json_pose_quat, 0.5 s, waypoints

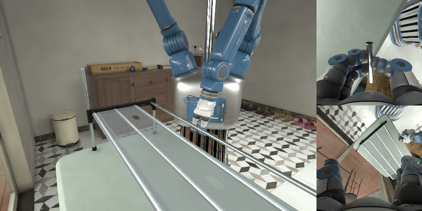R 458 -337 1323, 0 0 -100, 0 100 0, 115, tips 0 -72 116, 15 70 117, -15 70 117. L 451 -20 837, 10 -17 -98, -95 27 -14, 2, tips 0 13 106, 15 -11 110, -15 -12 109. Camera 1096 -23 1141, -92 -22 -32, -23 97 -2
{"right": {"position": [0.458, -0.337, 1.323], "rotation": [0.000, 0.000, -1.000, 0.000], "gripper": 0.115, "thumb": [0.000, -0.072, 0.116], "index": [0.015, 0.070, 0.117], "middle": [-0.015, 0.070, 0.117]}, "left": {"position": [0.451, -0.020, 0.837], "rotation": [0.013, 0.595, -0.798, 0.097], "gripper": 0.002, "thumb": [0.000, 0.013, 0.106], "index": [0.015, -0.011, 0.110], "middle": [-0.015, -0.012, 0.109]}}

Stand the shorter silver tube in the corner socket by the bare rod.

{"left": {"position": [0.429, -0.032, 0.907], "rotation": [0.134, 0.610, -0.750, 0.216], "gripper": 0.000, "thumb": [0.000, 0.002, 0.096], "index": [0.015, 0.000, 0.102], "middle": [-0.015, -0.002, 0.102]}}
